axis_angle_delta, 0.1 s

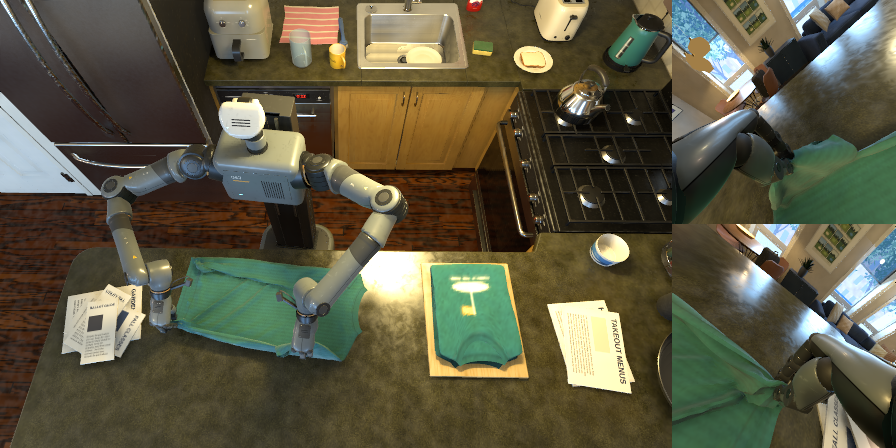R 580 -247 63, 8 0 -100, 100 -2 8, 0, tips 16 34 124, 24 50 125, 6 51 124, -14 43 56. L 618 216 149, 9 0 -100, -100 -2 -9, 0, tips 15 -37 123, 24 -50 125, 6 -50 124, -13 -47 121. Base. Camera 837 368 1459, -45 -7 -89, -12 99 -1

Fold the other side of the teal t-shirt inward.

right position: -0.7 0.0 -0.1; rotation: -0.10 0.99 0.03 0.1; thumb: 0.7 4.2 -2.2; index: -0.2 -2.3 -1.2; middle: 0.0 -1.9 -1.2; ring: 0.0 -0.1 0.1
left position: -2.6 0.0 -0.1; rotation: 0.24 0.97 -0.04 0.3; thumb: 0.8 -4.1 -2.2; index: -0.2 2.5 -1.3; middle: 0.0 1.1 -0.6; ring: 0.0 0.0 0.0
base: 0.0 0.0 0.0
